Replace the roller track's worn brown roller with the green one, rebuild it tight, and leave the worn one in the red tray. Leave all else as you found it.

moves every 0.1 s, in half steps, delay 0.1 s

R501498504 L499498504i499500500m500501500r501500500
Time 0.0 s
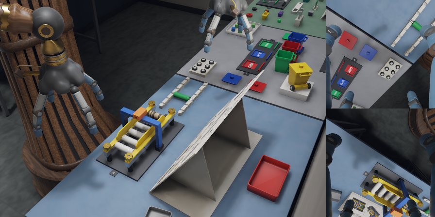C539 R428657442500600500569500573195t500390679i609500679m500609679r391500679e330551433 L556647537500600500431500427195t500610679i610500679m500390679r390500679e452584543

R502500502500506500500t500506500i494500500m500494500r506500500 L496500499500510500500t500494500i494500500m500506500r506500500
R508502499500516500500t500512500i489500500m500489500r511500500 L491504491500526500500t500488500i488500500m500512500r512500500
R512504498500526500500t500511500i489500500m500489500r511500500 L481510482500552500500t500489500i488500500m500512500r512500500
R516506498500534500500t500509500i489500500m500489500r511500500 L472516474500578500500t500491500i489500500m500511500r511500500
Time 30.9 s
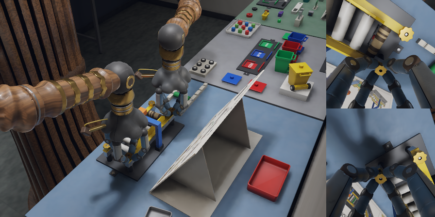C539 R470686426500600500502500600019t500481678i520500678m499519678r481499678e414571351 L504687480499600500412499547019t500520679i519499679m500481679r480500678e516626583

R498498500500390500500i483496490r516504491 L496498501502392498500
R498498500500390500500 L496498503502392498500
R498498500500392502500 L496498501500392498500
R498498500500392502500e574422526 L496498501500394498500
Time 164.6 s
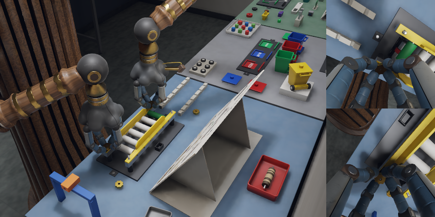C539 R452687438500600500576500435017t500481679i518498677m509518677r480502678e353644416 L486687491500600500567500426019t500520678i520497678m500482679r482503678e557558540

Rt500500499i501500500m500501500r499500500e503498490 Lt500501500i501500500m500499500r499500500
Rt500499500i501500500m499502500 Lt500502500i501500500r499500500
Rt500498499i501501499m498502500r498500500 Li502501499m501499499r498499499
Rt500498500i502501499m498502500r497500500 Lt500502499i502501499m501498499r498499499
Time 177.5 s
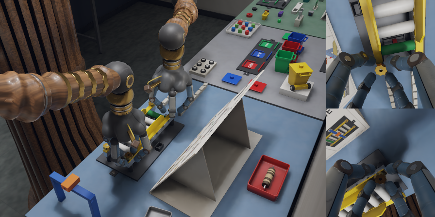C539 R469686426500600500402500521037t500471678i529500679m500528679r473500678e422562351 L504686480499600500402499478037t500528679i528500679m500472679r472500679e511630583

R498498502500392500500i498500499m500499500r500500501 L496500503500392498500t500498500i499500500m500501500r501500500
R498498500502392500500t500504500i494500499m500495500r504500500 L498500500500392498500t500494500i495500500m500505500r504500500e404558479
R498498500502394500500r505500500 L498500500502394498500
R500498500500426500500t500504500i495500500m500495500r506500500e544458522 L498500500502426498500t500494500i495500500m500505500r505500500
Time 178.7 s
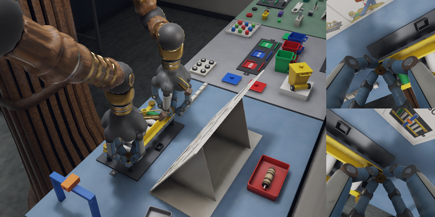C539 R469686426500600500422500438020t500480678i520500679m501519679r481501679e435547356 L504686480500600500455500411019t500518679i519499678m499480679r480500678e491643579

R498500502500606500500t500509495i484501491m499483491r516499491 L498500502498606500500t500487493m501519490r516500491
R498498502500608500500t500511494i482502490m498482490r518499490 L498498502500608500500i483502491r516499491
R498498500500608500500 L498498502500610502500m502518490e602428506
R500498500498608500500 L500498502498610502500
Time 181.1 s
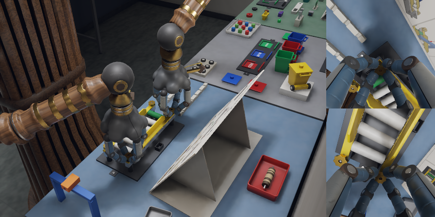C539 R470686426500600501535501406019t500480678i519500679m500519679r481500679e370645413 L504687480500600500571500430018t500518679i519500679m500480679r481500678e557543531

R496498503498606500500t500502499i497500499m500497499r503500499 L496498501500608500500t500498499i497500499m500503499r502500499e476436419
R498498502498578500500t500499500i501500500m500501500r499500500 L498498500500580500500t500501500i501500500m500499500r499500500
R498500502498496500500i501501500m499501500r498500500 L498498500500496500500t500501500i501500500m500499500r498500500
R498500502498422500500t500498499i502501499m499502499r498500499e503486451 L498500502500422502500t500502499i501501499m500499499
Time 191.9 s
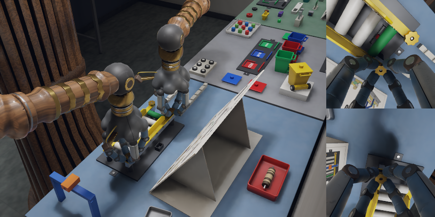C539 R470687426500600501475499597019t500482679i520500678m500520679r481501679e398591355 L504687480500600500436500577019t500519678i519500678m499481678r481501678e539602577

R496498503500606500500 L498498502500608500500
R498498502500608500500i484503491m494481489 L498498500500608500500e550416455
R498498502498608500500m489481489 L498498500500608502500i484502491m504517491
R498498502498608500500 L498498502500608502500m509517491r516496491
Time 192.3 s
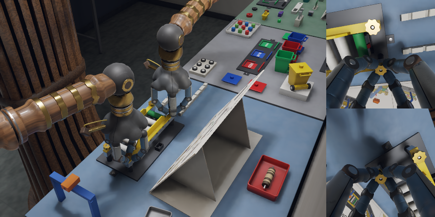C539 R469687426500600501563500578019t500482679i519501678m505520679r481499679e386609364 L504687480501600500525500597019t500520678i519500678m492482678r481502678e551584567

R498498502498608500500m489481490e456584571 L496498501500608502500t500492496i487503493m514513493r512496493e533420445
R500500500498608500500 L496498503500608500500t500493496i487501493
R500500500498608500500i485500492m489481489 L496498503500608500500t500491495i485499492m510514492r513498493
R498498500498608500500 L497498505502608500500t500489494i482498490m509516491r514499492
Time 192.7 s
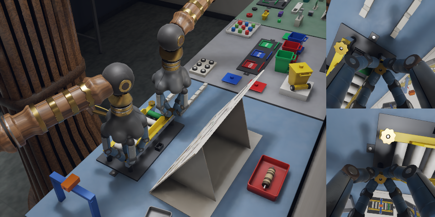C539 R469687426500600501599500516019t500481679i519501678m503520679r480499679e376627381 L504687479500600499583500555019t500520678i521503678m497482678r482500678e557567555

R498498500498608500500m489481489r519501489 L499498504502608500500e510424430
R498500498498608500500 L499498504500608500500i482497490r514500492
R498500498498608500500 L499498504500608500500m510517491
R498498500498608500500i486499492m489481489 L501498504502608500500
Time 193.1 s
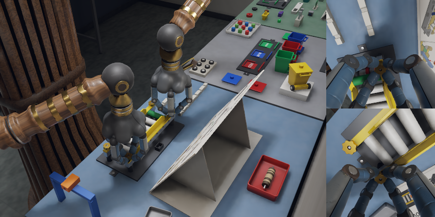C539 R470687426500600501571501429019t500481679i519501679m502520679r480499679e371641402 L504687480500600499594500465019t500520678i520502678m498481678r482500678e558551540

R498498500498608500500 L500498502502608500500e489428421
R496500501498608500500t500509495i491500495m496487493r513501493 L500498502500608500500t500493497i488498494m504511494r509500495
R496498501498608502500t500502499i498500499m498497499r503500499 L500498502500608500500t500499499i497500499m501503499r502500499
R496498501498580502500t500499500i501500500m500501500r499500500e511522563 L502498502500580500500t500501500i501500500m500499500r499500500
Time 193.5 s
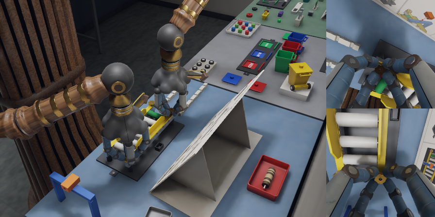C539 R470687426500600501505501400020t500481679i520500679m503520679r480499679e371649422 L504687480500600500546500411020t500520678i521502679m498481679r482500678e554537523

R500498500498496498500t500499500m499502500r498500500 L502498500500496500500t500502500i501500500r499500500
R504498499500422498500t500499500i499502499m500502500r496500501 L500498500500422500500i502500499m501498499r498500499
R502498502500392500500t500499499i500502499m500503500r496500500e501476423 L500498502500394500500t500503500i502500499m501498499r498500500
R501498504500388498500t500494499i505500499m499506500r493500500 L500498502500390500500t500506500i505499499m501493499r493501500
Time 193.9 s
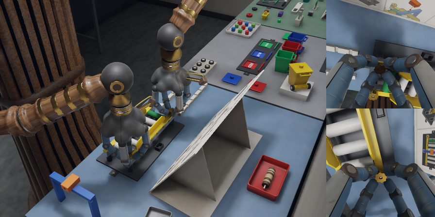C539 R469687426499600500519500402025t500477680i523501679m502522679r478499679e371647416 L504686480500600500559500420024t500522678i523502679m498479679r479500678e557543531

R496498503500388498500t500493498i508499499m499506500 L498500502500392498500t500505500i505499500m501493500r493500500
R496498503500388500500t500495499i505499500m498505500r495501500 L496500501500392498500i503498501m501495501r494500501e503570564
R498498502502388500500 L496500501500392500500m501498501
R500498502502390500500m499501500 L498500500500392500500
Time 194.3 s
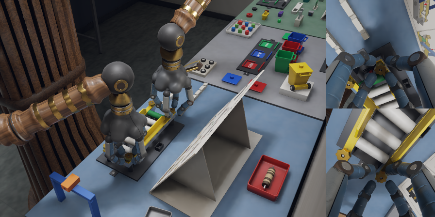C539 R469686426500600499586500449037t500471678i527502678m501528679r472500679e373635393 L504686480500600500600500491036t500528678i528501679m499472679r473500678e558558547

R501500504502390500500 L498500502500392498500m501500500
R500498502502390500500e532430413 L498500502500394498500e484572557
R498498502502390500500t500501500 L498500502500394500500
R498498502502390500500 L498500500500392500500
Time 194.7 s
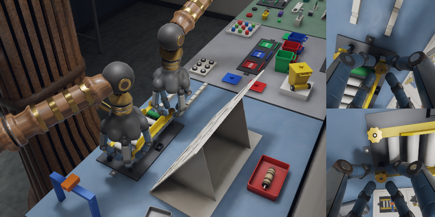C539 R470686426500600499595500530038t500471679i528500679m500528679r472500679e380620373 L504686480500600500574500568036t500528678i528500679m500472679r472500679e554575561

R498498502502390500500 L498500500500392498500e469578549
R498498502502390502500 L498502500500392498500m498498501
R498498500502392502500 L498500500500392500500
R496500503502392500500 L498498500500392500500m500499500e451578537
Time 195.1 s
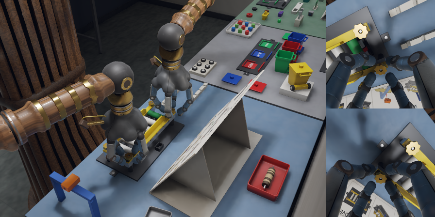C539 R470686426500600500531500595036t500472678i528500679m499527679r472500679e391601359 L504687480499600500488500599036t500528678i528500679m500472679r472500679e546593573

R498500502502392500500 L498498502502392498500
R498498502500392500500 L498500502502394498500
R500498502500392500500 L498502500500394498500
R500496502502392500500 L498500500500392498500e430580522
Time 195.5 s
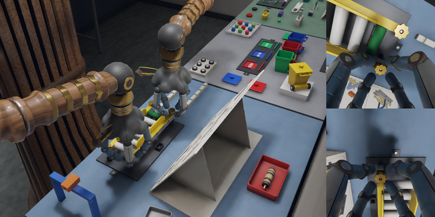C539 R470687426500600499450501586037t500472678i528500679m500528679r472500679e405582352 L504686480499600500419500558037t500528678i526502678m500472679r472500679e532611580

R498498500502392500500 L498500500500392498500i503498500
R498498500500392500500 L498500500500392498500i502499500
R498498500500392500500 L496500501502392500500e413572502
R497500505500392502500r497504501e564430507 L496500503502392500500
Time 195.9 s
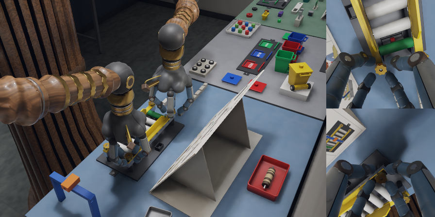C539 R470686426500600500402500520037t500472678i528500679m500528679r473499678e419564351 L504686480499600500402499478037t500528678i528500679m500472679r472500679e513628583

R498498502500392500500 L498500502502394498500
R498498500500392500500t500503500i497500500m500496500r504500500 L498498500502394498500t500497500i497500500m500504500r503500500
R498498500500392500500t500504500i496500500m500495500 L498498500502392498500t500496500i496500500m500505500r505500500
R498498500500408502500t500504500i495500500m500495500r505500500 L498500500502406498500i495500500m500505500e418542475
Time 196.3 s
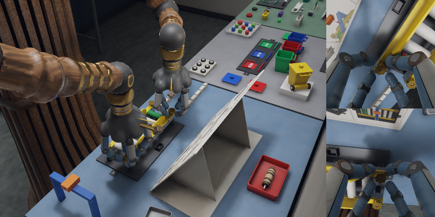C539 R470687426500600500414500449034t500473679i527500679m500527679r473500679e434549355 L504686480499600500442499418034t500526678i527500679m500473679r473500679e491643580

R498500500500448502500t500504500i495500500m500494500r505500500 L498502500502448498500t500496500i495500500m500505500r505500500
Rt500504500i495500500m500494500r505500500 Lt500496501i495500500m500505500r505500500
Rt500504500i495500500m500494500r505500500 L496500501500500498500t500496501i495500500m500505500r505500500
Rt500499500i500500499m500499499r505500500 Lt500496500i495500500m500501500r501500500
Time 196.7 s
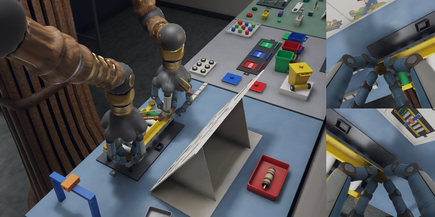C539 R469687426500600500435500424023t500478679i522500679m500521680r479500679e438545358 L504687480499600500473500404024t500521679i522500679m500478680r478500679e485645578

Rt500502499i495500498m500494497r505500498 Lt500497498i495500497m500506497r505500497
Rt500507496i488500494m500488493r511500494 Lt500493496i489500494m500513493r512500494
R500500500500514500500t500509495i486500493m500486492r512500492 L498502500500514500500t500490494i484500490m500518490r516500491
R500500502500556500500m500487493 L498500500500556500500t500492495i487500493m500514492r513500493
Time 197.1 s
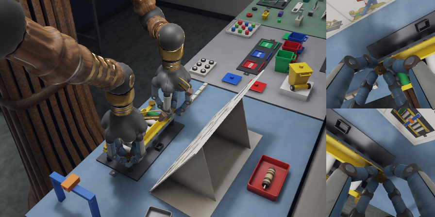C539 R469687426499600500432500427020t500479678i521500679m500519679r480500679e437545357 L504687480500600500469500405021t500520678i520499679m500479679r480500679e486645579

R500498502500592498500t500509496i487500493m500486493r513500493 L498500502500594500500
R498498500500606498500t500509496i485502492m499484492r515498492 L498500500500608500500t500491496i486501493m500516492r514499493e604442520
R498498500500608500500t500510495i484502491m499482491r517498491 L498498500498608500500t500490495i484501491m501517491r516499491
R500498500500608500500i484503491r517497490 L498498502498608500500i483502491m501519490r517498491
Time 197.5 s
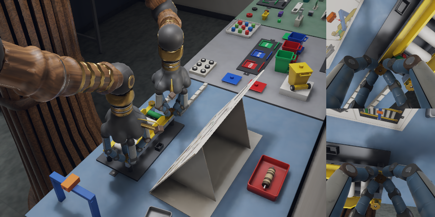C539 R469687426500600500400500495019t500480678i520498678m501519679r481501678e423560352 L504687480501600500411501454021t500519678i520499678m499479679r480501679e507633582

R500498502500608500500 L498500502500608502500r518498490e597428498
R500498500498608500500i484504491m497483490r517493490 L500498500500608502500
R498498500498608500500 L498498500500608502500i483505490m502518490
R498498500498608498500 L498498502498608502500t500489494i484510491m504516491r518495490e580418483
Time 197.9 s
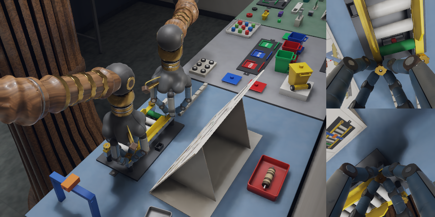C539 R470687426499600501422499563019t500480678i520499678m501519679r481502678e409577351 L504687480501600500403501526019t500520678i518494678m498481678r480502678e527616581

R498498500498608498500 L498498502498608502500
R498498500498608500500 L496498501500606502500i486510492r517494491
R498498500500608500500e440586535 L496498501500606500500e561416461
R498498500500608500500 L498498500500608500500i485510492
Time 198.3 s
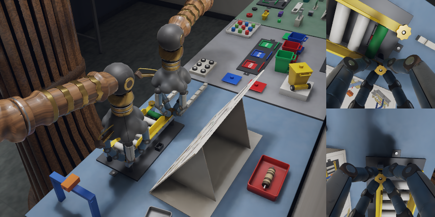C539 R470687426500600500495500600019t500480678i520499678m501519679r481502678e395596357 L504687480500600500454500589020t500520678i519496678m500481678r480501678e543598574

R498498500498608500500i484505492m494482490r517493491 L498498500500608502500
R498498500498608500500t500508496i488505494m489486492r513493493 L496498503500608502500
R498498500498608498500t500507497i490504495m484489494r513494494 L496500503500608502500i483509490m505515492e539418448
R498498500498608500500t500508495i488502493m486487493r516497491 L496500503500608500500
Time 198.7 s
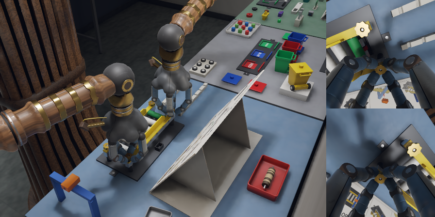C539 R470687426500600501571499571018t500480678i519501678m506518678r480499679e382614368 L504687480500600500535500594020t500521679i520499678m498482678r481499678e552580564

R498500498498608500500t500510495i487500493m487485492r518498490 L496498503500608500500r516499491
R498500498498608500500t500510494i486499492m487483490r520499488 L496498503500610500500
R498500498498610500500m486484491 L498500502500610500500m505514492e517420437
R498498498498610500500i487499493r519499490 L498498502500608500500
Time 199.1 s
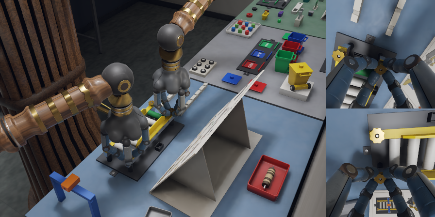C539 R470687426500600501600500495018t500480678i518501678m505518678r480499679e374631386 L504687480500600499593500537019t500521679i520498678m497482678r481500678e557563551

R498498498498608502500 L500498502502608500500i483510490m507513493
R496498499498608502500e489560607 L500498502502608500500
R496498501498594500500 L500498502500596500500t500486492m510513493r514497492
R496498501498554500500 L500498502500554500500
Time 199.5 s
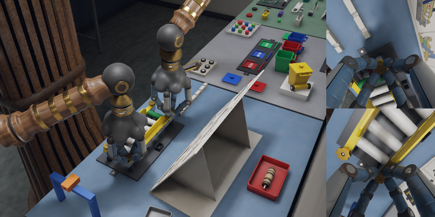C539 R470687426500600501558501419018t500480678i519497678m503518678r481502678e370643408 L504687480500600500587500450018t500520678i520501678m497482678r481503678e558548537

Rt501511494i486505492r518494489 L498498500500516500500t500488493i484506491r515493492
hold
Ri485507492r517492490
L498498500500516500500i483508490m510514492r514491492
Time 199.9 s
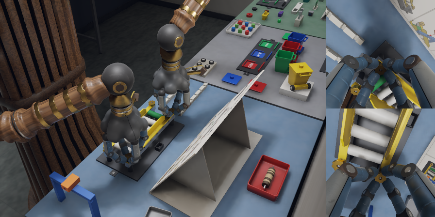C539 R470687426500600500553500415019t500480678i519497678m501518679r482503678e370644409 L504687480500600500583500445019t500520678i520501678m497482678r482503678e557547535

Rt501511494i485508492r517491490 L498498500500558500500
L498498500500594500500e484438428
L498498500500608500500t499488494i484509491m512514492r514490492
L498498500500598500500
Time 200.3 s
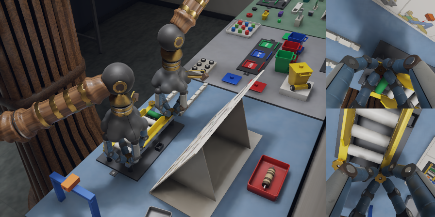C539 R470687426500600500553500415019t500480678i519498678m500518679r482501678e371645409 L504687480500600500538500407019t500520678i520498678m496481678r482504678e554537523

L498498502500556500500t499488493r513488492
Ri485508492r517491490 L503498504i482505490m513516491r512491494
Lt499490494i481503489r511498495
Lt499490494i480502489r510499495
